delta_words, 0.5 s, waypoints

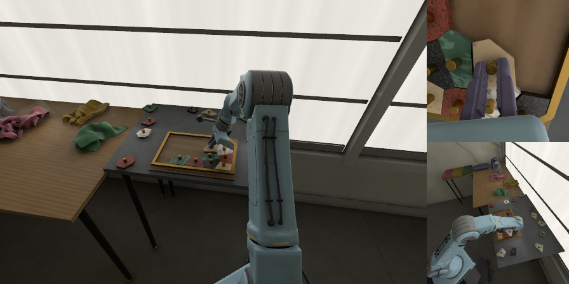R -10 561 660, -47 88 -8, -17 0 99, 12. Base. Head -27 40. Camera 1446, 0 64 77, 100 0 0

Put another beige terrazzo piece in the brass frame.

R right 2 down 7 near 2 tipaway 0 close 4 B500500500
